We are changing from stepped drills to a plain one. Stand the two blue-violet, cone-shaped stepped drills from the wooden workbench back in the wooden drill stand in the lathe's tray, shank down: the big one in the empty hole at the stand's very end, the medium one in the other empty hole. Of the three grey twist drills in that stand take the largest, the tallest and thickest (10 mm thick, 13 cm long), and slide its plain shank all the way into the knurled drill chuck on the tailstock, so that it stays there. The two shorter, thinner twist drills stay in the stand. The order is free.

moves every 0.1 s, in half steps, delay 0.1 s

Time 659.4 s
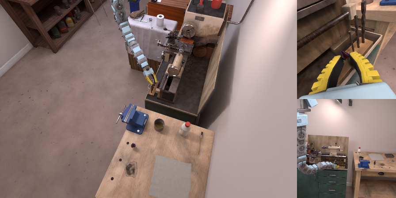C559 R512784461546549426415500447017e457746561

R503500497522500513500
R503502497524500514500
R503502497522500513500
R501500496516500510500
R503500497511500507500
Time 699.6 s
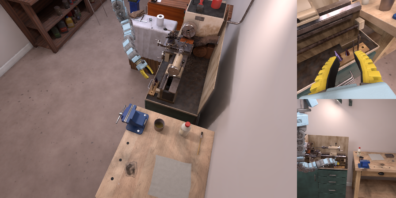C559 R501765467565557450442496419042e454738555

R471494483507482496500
R484498490505488497500
hold
hold
hold
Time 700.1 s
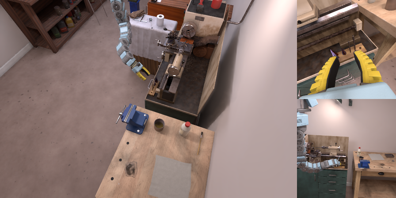C559 R497764464571557458449500414042e448737548

R498500500
R501502494500496500500
R506504485500490500500
R509506471500482500500
R510512457502474500500
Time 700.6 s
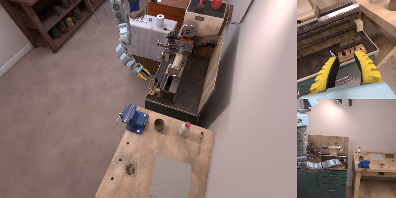C559 R498765461574557464456500410042e446737541

R514512452500472502500
R514514460500472502500
R517516471502478500500
R523512475
R533516483500496502500
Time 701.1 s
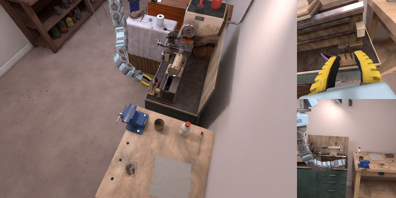C559 R503769450580557480476500403042e443732520

R538520489
R535518492
R532516493
R524512495
hold
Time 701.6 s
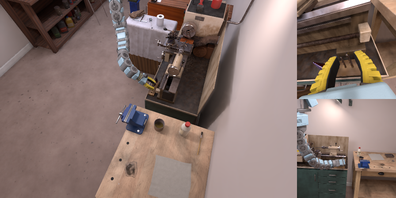C559 R512774448580557481477500403042e447731516

R500500498
hold
hold
R500500500500500500475
hold
hold
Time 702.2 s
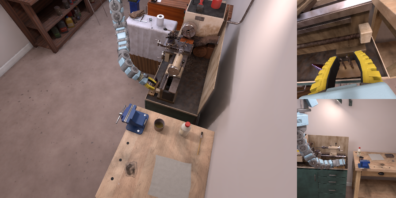C559 R512774448580557481477500403042e448731516

hold
hold
hold
R501500504
R504500515
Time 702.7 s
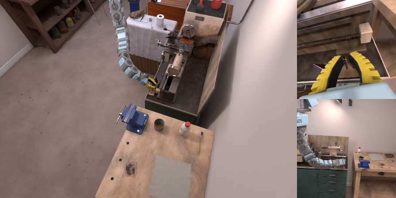C559 R512774448580557481477500403019e448731516

R510500527
R515502539
R518504545
R518504552
R518502552
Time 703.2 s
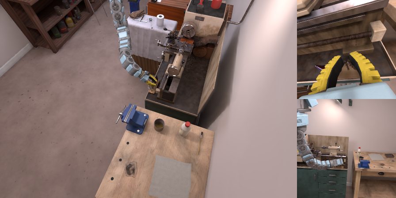C559 R515774455580557480476499403019e451734524

R519502556
R520502554
R522504555
R519504550
R515504541e518504537
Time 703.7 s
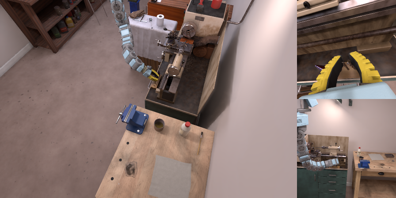C559 R521774471579557480476499403019e456738541

R508502525
R503502511
hold
hold
R500500502500500500521
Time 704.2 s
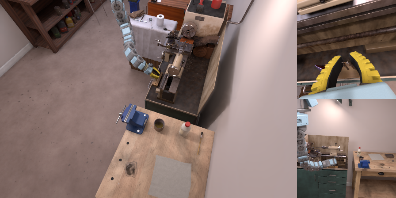C559 R522774475580557481477500403019e458738544

hold
hold
hold
R493496502
R483492504
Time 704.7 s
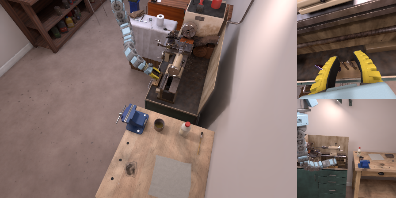C559 R522774476580557481477500403041e457738544

R472488506
R465484508
R460482511502498500516
R456478510
R451472509500500500540
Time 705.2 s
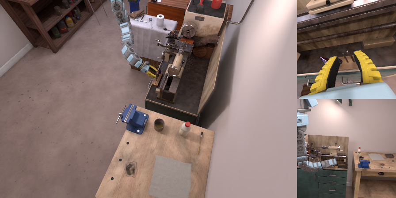C559 R513769478579558481476500403041e452738547

R447474514
R454478511500498498540
R467482508500498498540
R481490504502498500540
hold
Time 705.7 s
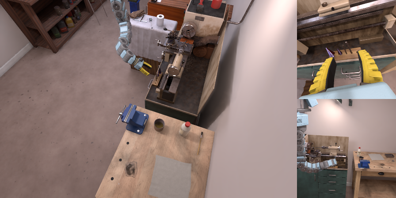C559 R501763481580557480476499403070e447737550

hold
hold
R500500502
hold
hold
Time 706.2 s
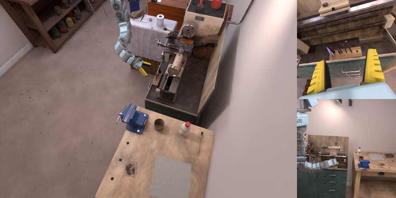C559 R500763481579558481477500403092e447737549

hold
hold
hold
hold
hold
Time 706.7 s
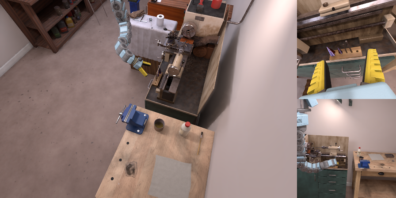C559 R500763481580558481477500403092e447737549

hold
hold
hold
hold
hold
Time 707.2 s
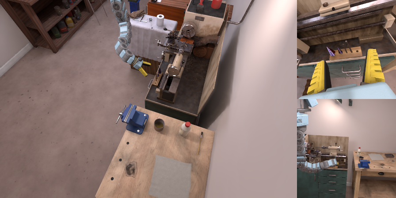C559 R500763481580558481477500403092e447737549

done
